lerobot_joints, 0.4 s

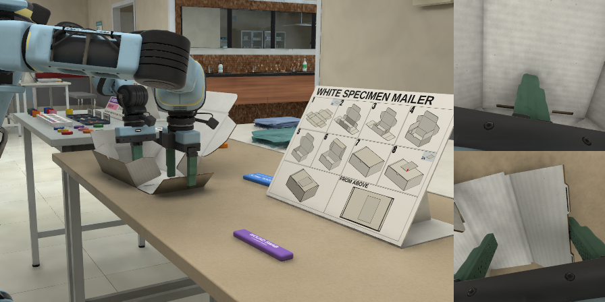R joints 109 47 -102 106 83 -74 60, 475 -223 40, 0 3 -100, 2 -100 -3, 92. L joints 123 17 -125 94 -80 50 -24, 486 62 16, 0 -13 -99, -100 8 -1, 0. Torso joints 424. Base. Camera -138 -1355 331, 54 82 -17, 83 -55 0
{"right_j1.pos": 109.4, "right_j2.pos": 46.8, "right_j3.pos": -102.1, "right_j4.pos": 106.2, "right_j5.pos": 82.7, "right_j6.pos": -74.1, "right_j7.pos": 59.7, "right_grip.pos": 84, "left_j1.pos": 123.1, "left_j2.pos": 17.3, "left_j3.pos": -125.4, "left_j4.pos": 94.5, "left_j5.pos": -80.2, "left_j6.pos": 49.6, "left_j7.pos": -23.7, "left_grip.pos": 0, "t1.pos": 423.7, "forward.pos": 0.0, "left.pos": 0.0, "turn_left.pos": 0.0}

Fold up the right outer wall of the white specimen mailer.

{"right_j1.pos": 110.5, "right_j2.pos": 45.9, "right_j3.pos": -101.3, "right_j4.pos": 106.4, "right_j5.pos": 83.7, "right_j6.pos": -75.8, "right_j7.pos": 60.6, "right_grip.pos": 68, "left_j1.pos": 121.9, "left_j2.pos": 17.1, "left_j3.pos": -125.8, "left_j4.pos": 93.6, "left_j5.pos": -80.5, "left_j6.pos": 48.9, "left_j7.pos": -24.2, "left_grip.pos": 0, "t1.pos": 423.1, "forward.pos": 0.2, "left.pos": 0.0, "turn_left.pos": 0.0}
